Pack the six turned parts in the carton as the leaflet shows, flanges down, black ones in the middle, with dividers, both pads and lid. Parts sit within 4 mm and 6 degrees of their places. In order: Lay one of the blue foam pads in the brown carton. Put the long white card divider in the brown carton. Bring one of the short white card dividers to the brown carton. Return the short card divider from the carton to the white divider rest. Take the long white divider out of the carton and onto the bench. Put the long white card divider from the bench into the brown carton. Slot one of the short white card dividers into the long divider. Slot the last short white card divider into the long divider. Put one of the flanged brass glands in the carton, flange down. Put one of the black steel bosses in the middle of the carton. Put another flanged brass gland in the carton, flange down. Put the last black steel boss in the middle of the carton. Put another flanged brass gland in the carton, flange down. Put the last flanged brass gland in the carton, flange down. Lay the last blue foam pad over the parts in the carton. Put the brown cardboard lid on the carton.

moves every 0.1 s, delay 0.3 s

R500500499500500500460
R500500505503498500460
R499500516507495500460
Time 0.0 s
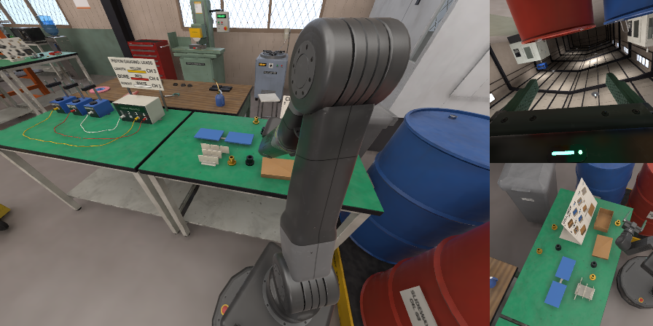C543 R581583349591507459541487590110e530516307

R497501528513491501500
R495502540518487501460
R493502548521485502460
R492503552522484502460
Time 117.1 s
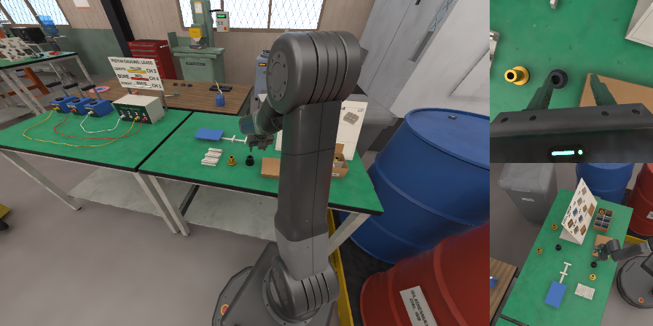C543 R510634412492591540598500519060e522521317

hold
hold
R501499499500500500500
R500500500
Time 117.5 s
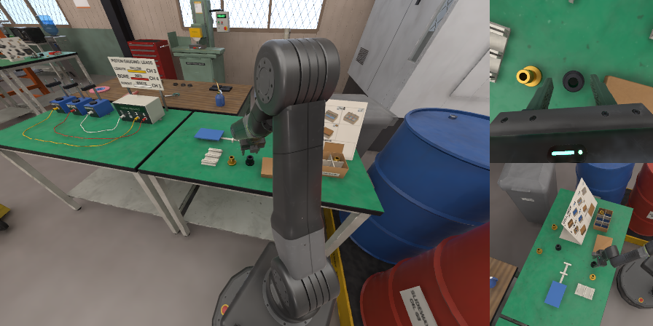C543 R506636412491591540598500520060e519522319

R500505502
R501512504
R501514502
R501512500
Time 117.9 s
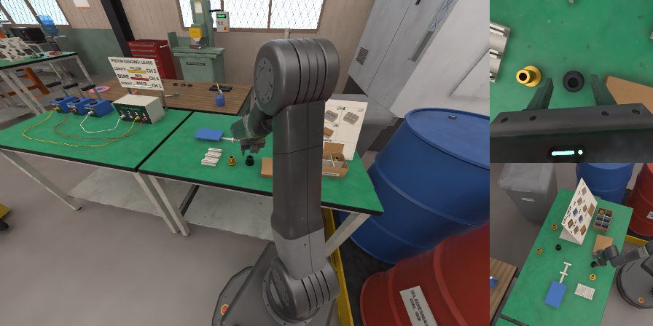C543 R506637412491591540598500520060e519523320

R501506499
hold
hold
R500499499500500500460
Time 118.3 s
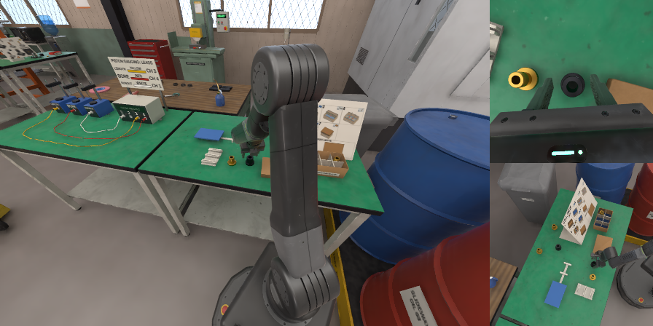C543 R507643413491591540598500520060e518525323

R500499499500500500460
R500499499500500500460
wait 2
R501500499500500500461
hold
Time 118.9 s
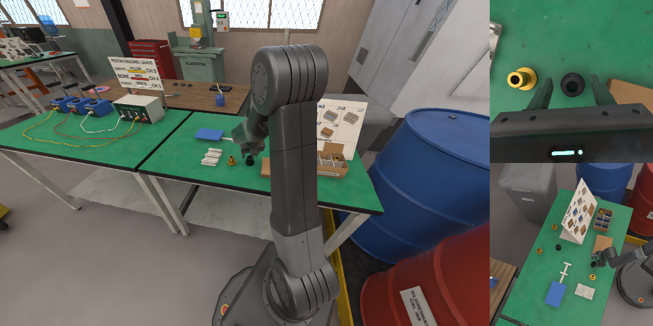C543 R506642413491591540598500520039e518525323

hold
hold
hold
hold
R502490499
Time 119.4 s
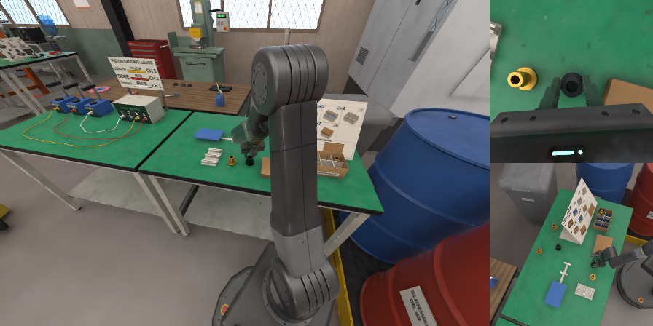C543 R506642413491591540598501520036e518525324

R505479500501500500500
R515469500502501500500
R527464499503503500500
R536466499503504501500
R541471498503505501500
R545477499503506500500
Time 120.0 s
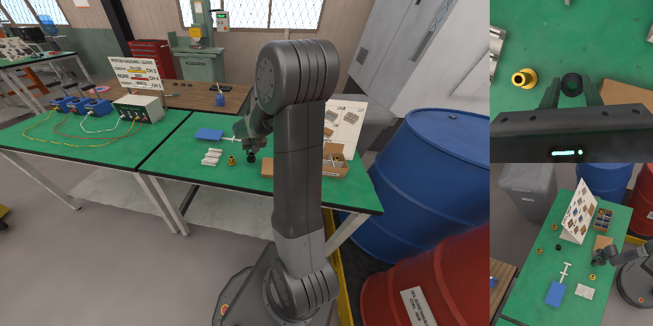C543 R513631413492590542598500518036e523520316

R548482498502506499500
R550487498500506499500
R551492498499507499500
R552495498499507499500
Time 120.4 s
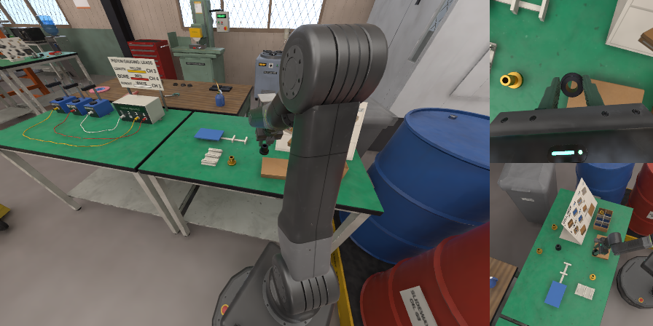C543 R530622413495589546599500511036e530517309

R552497497499507500500
R552497498499507500500
R551497497499507499500
R551498497500506499500
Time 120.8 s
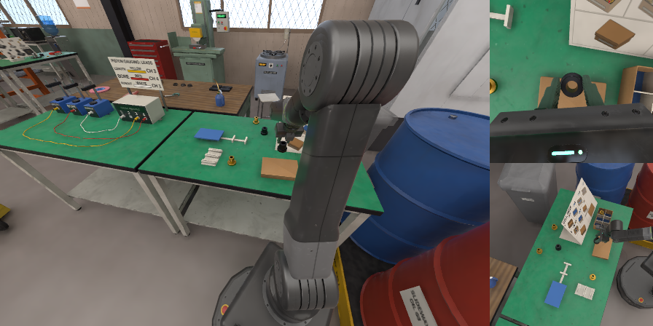C543 R555619412500590544600500500036e536517310

R551499497500506500500
R551501497499506500500
R550503497499506500500
R546505498499505500500
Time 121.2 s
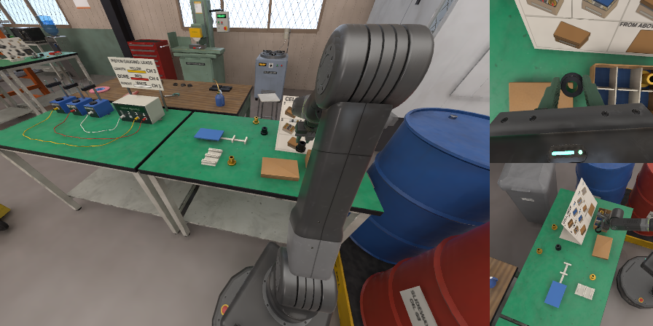C543 R575619412504590543600499492036e543519313

R541507498498504500500
R530505498499503500500
R518503497500502500500
R508500498500501500500
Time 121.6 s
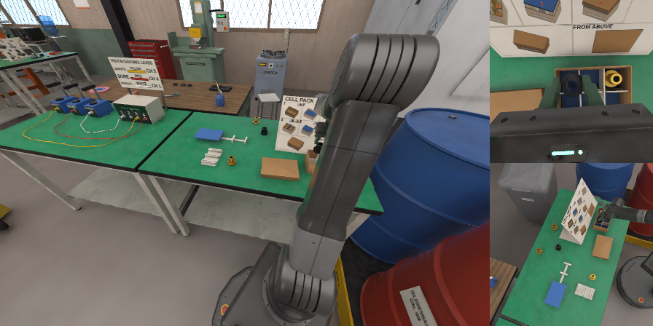C543 R598622411507591540599500483036e551522319

R502499499
hold
hold
R500501499498500500500
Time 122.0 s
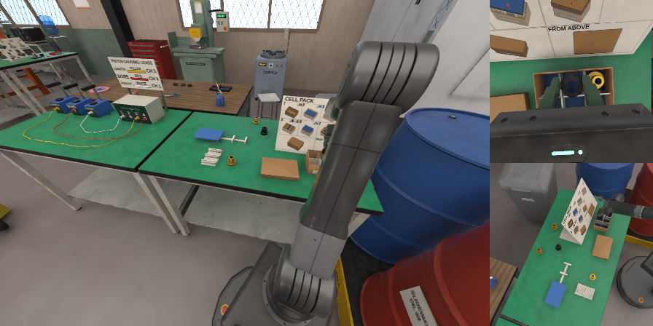C543 R603623411507591540598500481036e554523320

R500504499497500501500
R500508500497500501500
R500511499
R499513499
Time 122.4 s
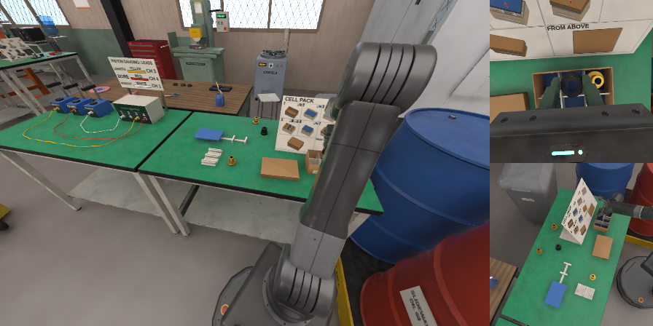C543 R603624411507592538598500481036e554524322

R499513498
R500515499
R500517499
R500515499
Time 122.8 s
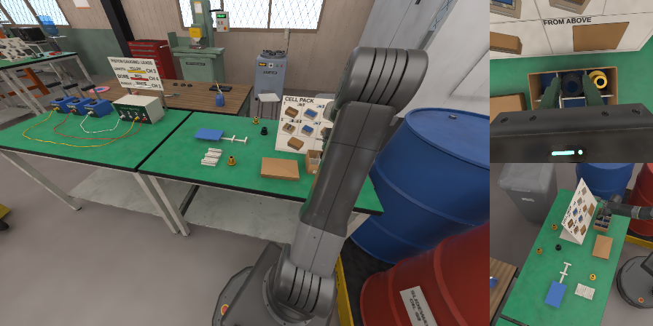C543 R603630411507593536598500481036e555526325

R500509498
R500503498
hold
R499498499
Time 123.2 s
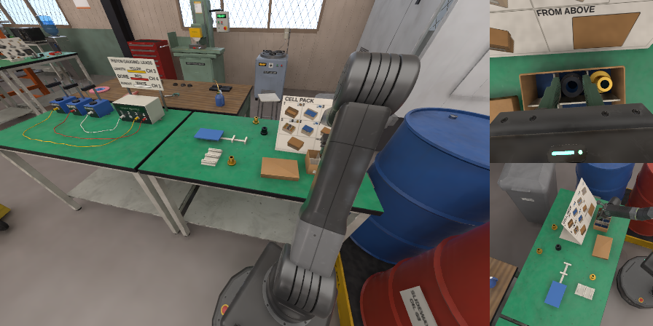C543 R603637411507593536598500481036e557528328

hold
R500499499500500500515
R500499499500500500506
hold
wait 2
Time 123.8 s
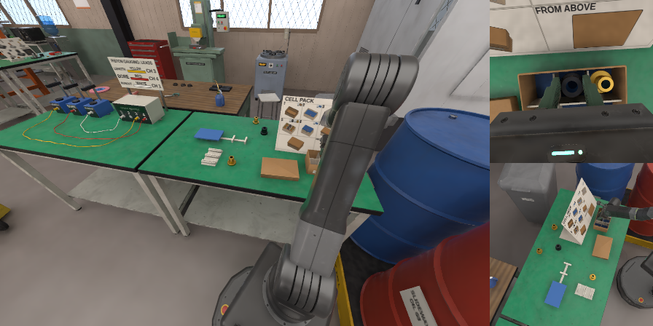C543 R603637411507593536598500481048e557528328

hold
hold
hold
R500489499
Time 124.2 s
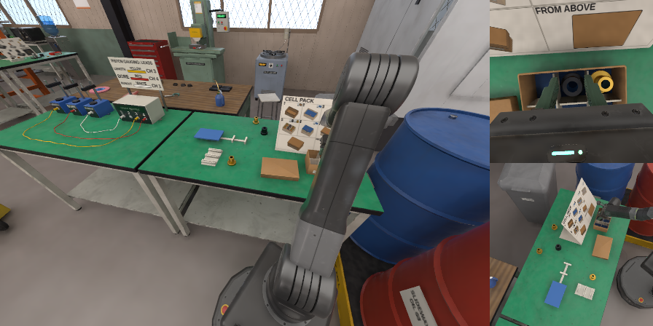C543 R603637411507593536598500481042e557528328

R499478499
R494471499
R485471499499498500500
R469481499499496500500
R454493500500495500511
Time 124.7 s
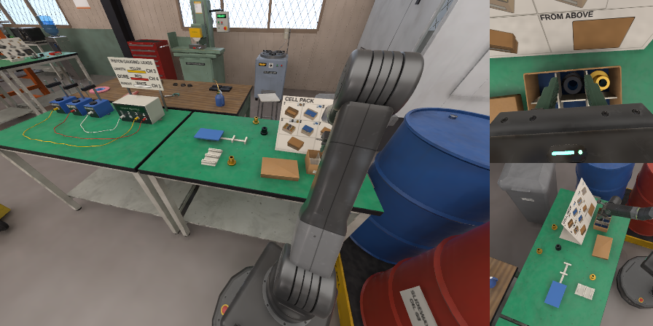C543 R601628411507593536598500482042e555526324

R447499500500494500500
R446500499500493499500
R446499500501493500500
R446499499501493500500
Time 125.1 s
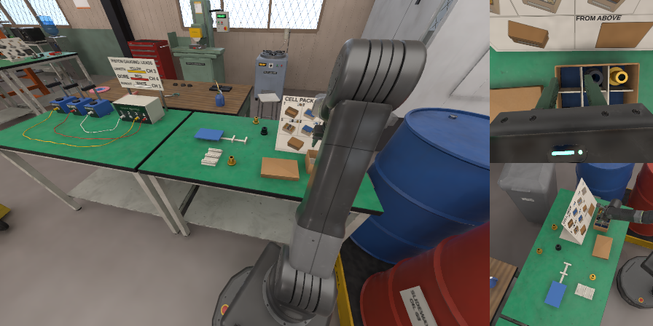C543 R582625411504593536600499490045e547522319

R447499499501493500500
R446500499501492500500
R446499500501492500500
R447499500502492501500
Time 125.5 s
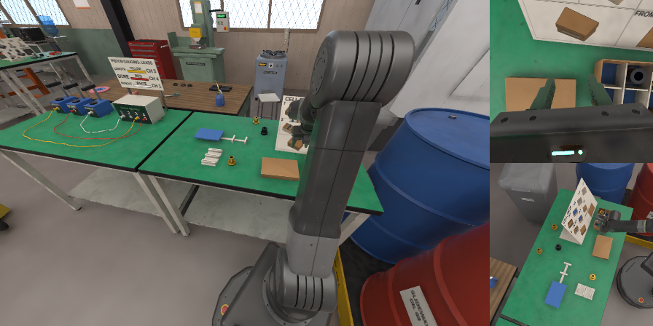C543 R561625411502593537600499499053e538519315

R447500499502492501500
R447499500502492501500
R446499500502492501500
R446500500502492501500
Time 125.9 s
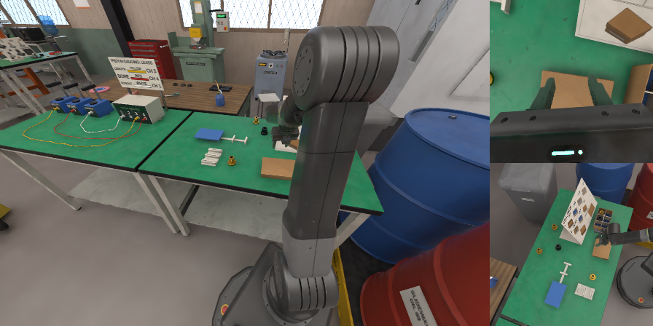C543 R534625412496592539599498513053e531518313

R447502499502492502500
R448504499502492502500
R449509499502493501500
R450514499501493501500
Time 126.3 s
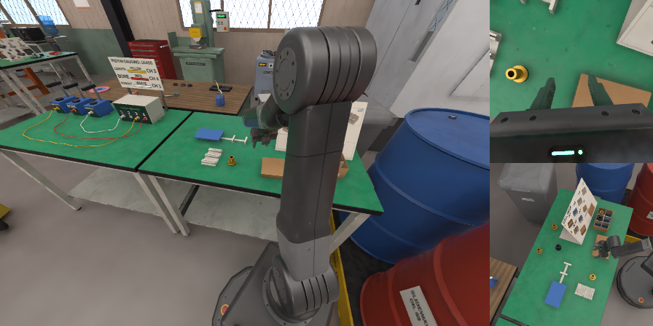C543 R513625412491591541597499523053e524519312

R454518499499494501500
R460520499499495501500
R472516499499497500500
R483510499499498500500
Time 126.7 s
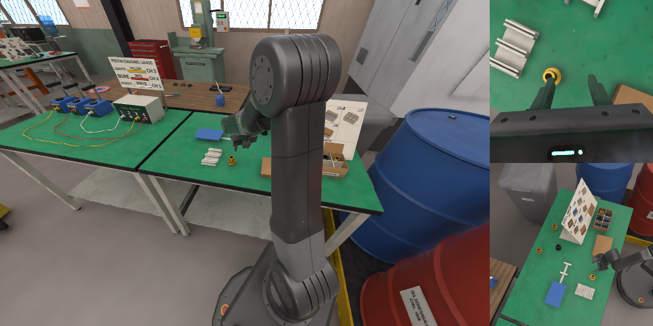C543 R491631412486590540594499533053e515522317

R492505499
hold
hold
hold
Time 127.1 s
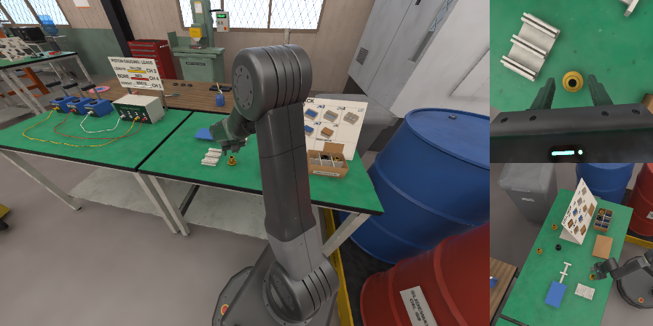C543 R482637412485591539593500536053e510525320

hold
hold
R502499499
hold
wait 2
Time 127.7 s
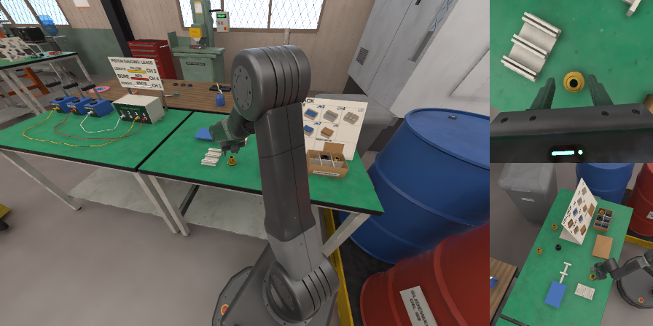C543 R482637412485591539593500536053e510525320

R501506501
R501513502
R501514501
R501511500
R501506500
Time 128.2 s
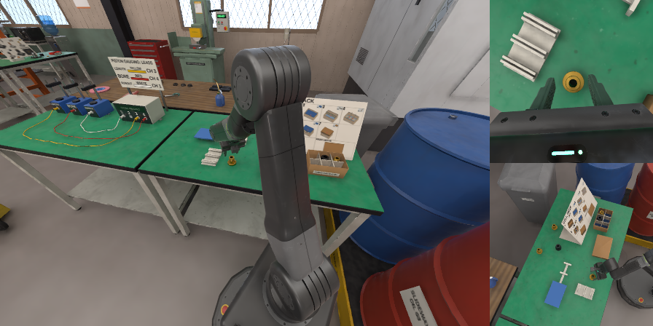C543 R482640412485591539593500536053e510526322

hold
hold
R501499499501500500460
R501499499501500500460
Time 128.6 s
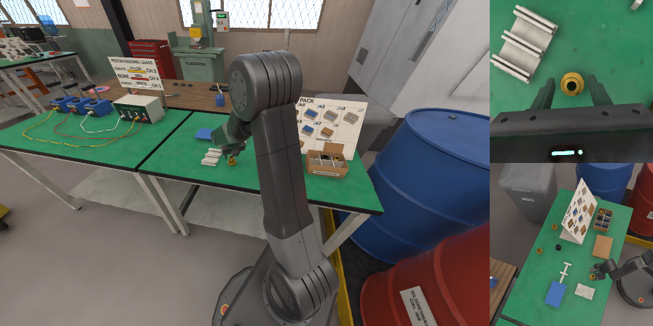C543 R482643412485591539593500536053e509527324

R500499499500500500460
hold
R500500499500500500468
R501500499
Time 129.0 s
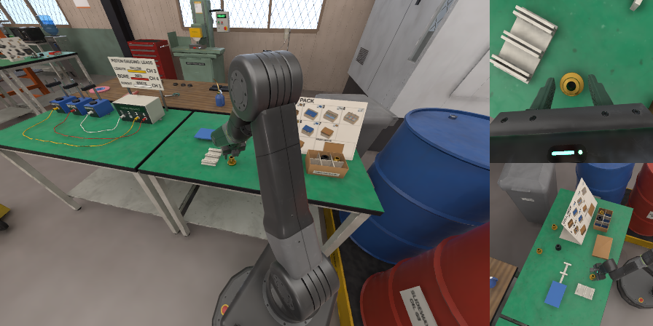C543 R482643412485591539593500536032e509527324

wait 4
R502489499
R505478499
R516469498502501501500
R528466496503502501500
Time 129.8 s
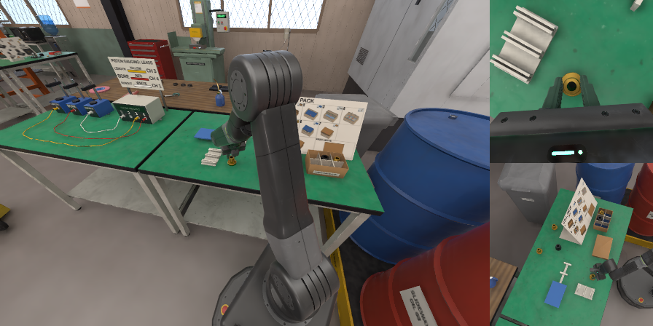C543 R483642412485591539593500536028e509526323

R537467494503503501500
R543471494502503501500
R547478494501504500500
R549484493501505499500
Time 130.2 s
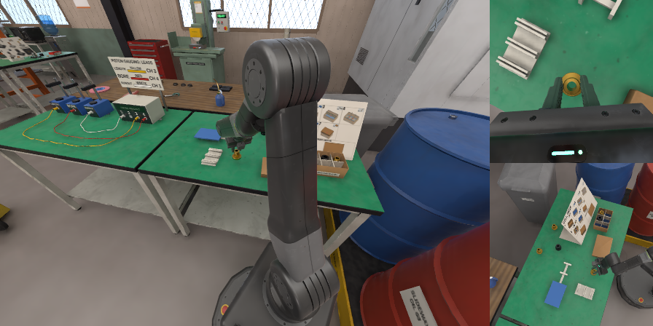C543 R494628411485589542594500534028e518520314

R550490492500506499500
R551494492499507499500
R552496492499507499500
R552497492499507500500
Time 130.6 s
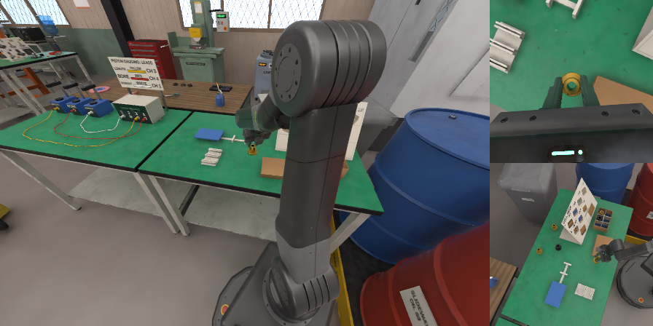C543 R515621408488589544596499527028e526516306

R552497492499507500500
R552498492499507499500
R552498491499507499500
R552498491499508499500
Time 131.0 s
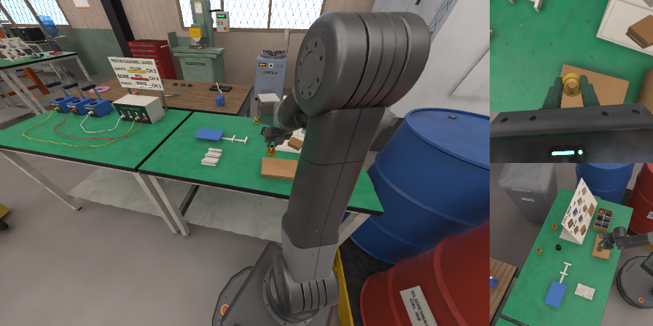C543 R537620405493590544599500517028e533515303

R552498492499508500500
R552498492500508500500
R552498492500508499500
R552498492500507499500
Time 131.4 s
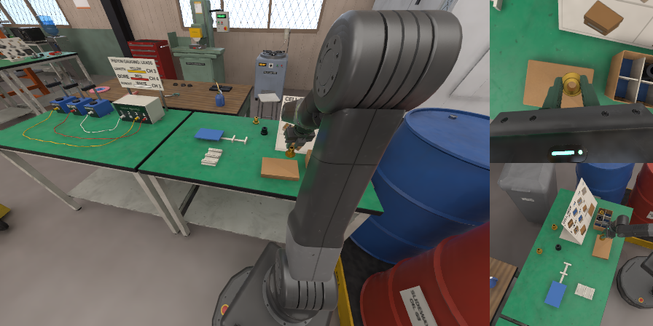C543 R560619402498590543600500506028e538515303

R552499492500507500500
R552500492500507500500
R551501492500507500500
R550504492500506500500
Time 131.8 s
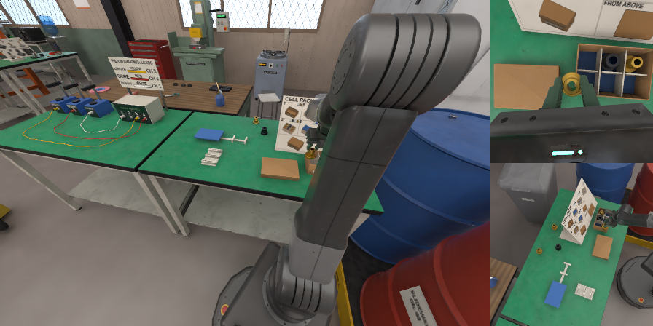C543 R583619399503590543600500495028e544516305

R547506492500505500500
R541508493499505500500
R530506495499504500500
R519503496
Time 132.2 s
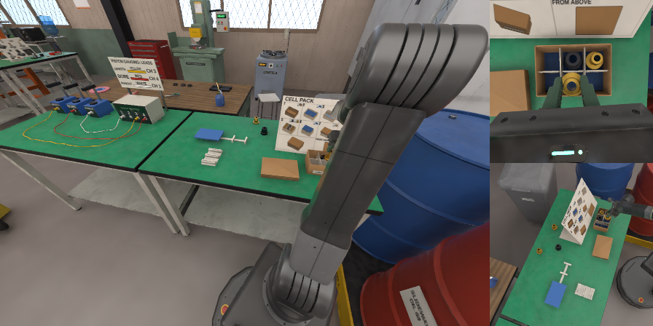C543 R605621396506590542599500486028e553519309

R508500497500501499500
R502499498
hold
hold
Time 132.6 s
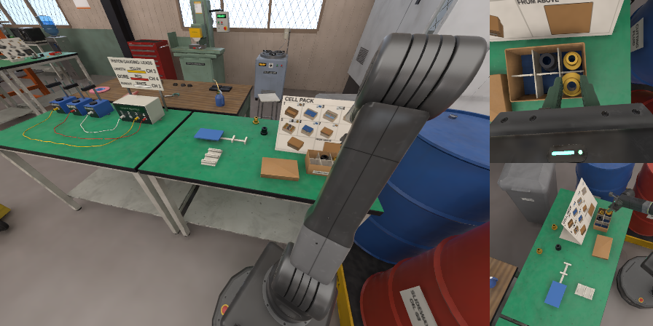C543 R615624394508591541598500482028e557520312

hold
hold
hold
R498498499
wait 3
R500504500499500501500
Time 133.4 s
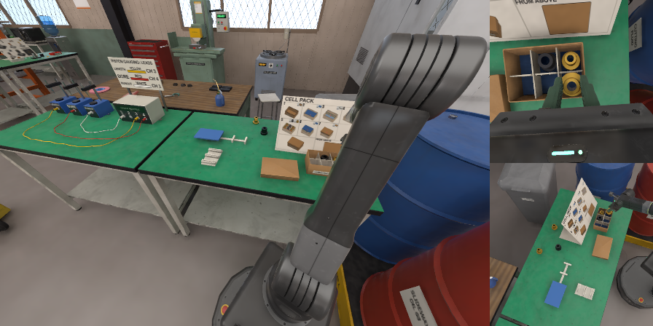C543 R615623394508591541598500482028e557520312

R500510500497500501500
R500514499
R499515499
R499517498
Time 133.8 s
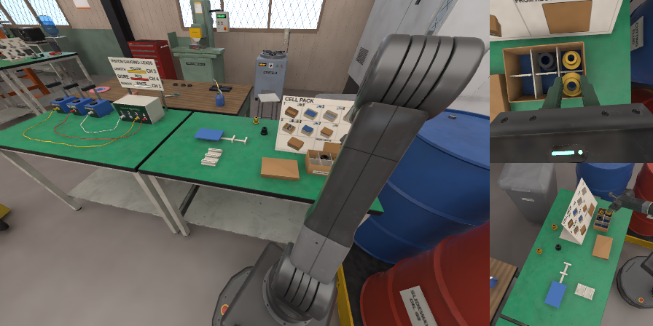C543 R615627394507592539598500482028e558521314

R499519498
R499516499
R499511499
R499505499
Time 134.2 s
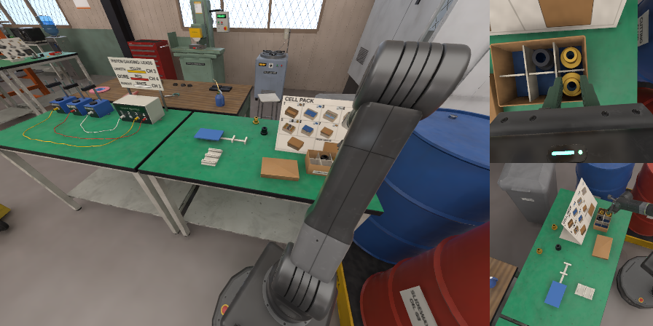C543 R615635394507592538598500482028e560523317

hold
hold
R500499499500500500515
R500499499500500500505
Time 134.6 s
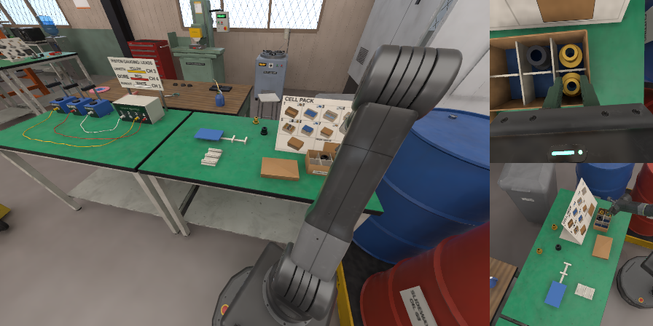C543 R615638394507592538598500482028e561524319

hold
hold
hold
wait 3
R499492499
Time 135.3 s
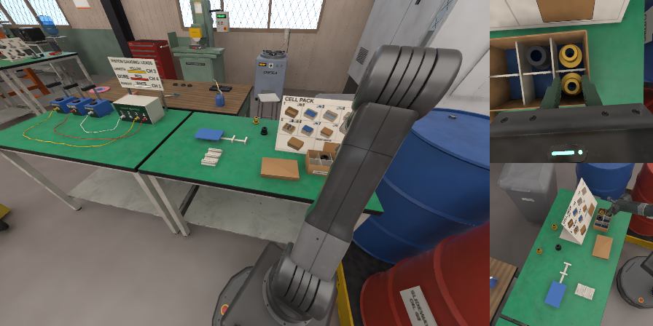C543 R615637394507592538598500482033e561524319

R499483499
R500477499
R500475500
R500480500
R499486499
R500492499
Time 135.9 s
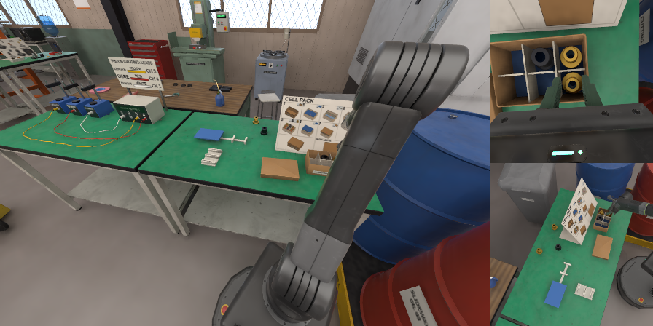C543 R615630394507592539598500481033e559522315

hold
hold
hold
R499499499 B500502500
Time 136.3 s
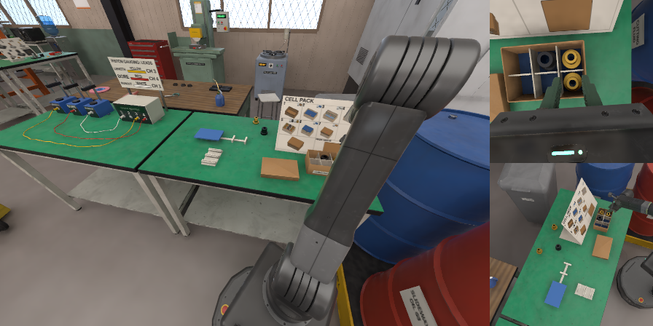C543 R615625394507592538598500482033e558521313

B498509500
B496518500
B494528500
B492537500
